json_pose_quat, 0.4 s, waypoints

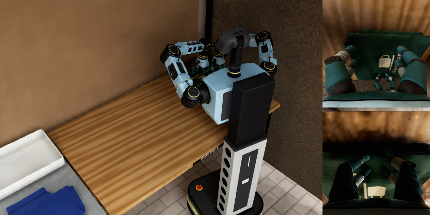R 543 -247 64, 0 -1 -100, -97 -23 0, 26, tips 18 -21 131, 19 21 131, -19 21 131, -19 -21 131. L 444 -50 166, 7 1 -100, 97 23 7, 90, tips 19 53 131, 19 -53 131, -19 -53 131, -19 54 131. Base. Camera -1074 893 1364, 71 -30 -64, -43 -90 -4
{"right": {"position": [0.543, -0.247, 0.064], "rotation": [0.003, 0.785, -0.619, 0.001], "gripper": 0.026, "thumb": [0.018, -0.021, 0.131], "index": [0.019, 0.021, 0.131], "middle": [-0.019, 0.021, 0.131], "ring": [-0.019, -0.021, 0.131]}, "left": {"position": [0.444, -0.050, 0.166], "rotation": [0.024, 0.618, 0.785, 0.027], "gripper": 0.090, "thumb": [0.019, 0.053, 0.131], "index": [0.019, -0.053, 0.131], "middle": [-0.019, -0.053, 0.131], "ring": [-0.019, 0.054, 0.131]}, "base": [0.000, 0.000, 0.000]}

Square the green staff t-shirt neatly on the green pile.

{"right": {"position": [0.541, -0.247, 0.093], "rotation": [-0.001, 0.786, -0.618, 0.002], "gripper": 0.030, "thumb": [0.019, -0.024, 0.131], "index": [0.019, 0.024, 0.132], "middle": [-0.019, 0.024, 0.132], "ring": [-0.019, -0.022, 0.131]}, "left": {"position": [0.443, -0.050, 0.166], "rotation": [0.021, 0.618, 0.785, 0.025], "middle": [-0.019, -0.054, 0.131], "ring": [-0.019, 0.053, 0.130]}}
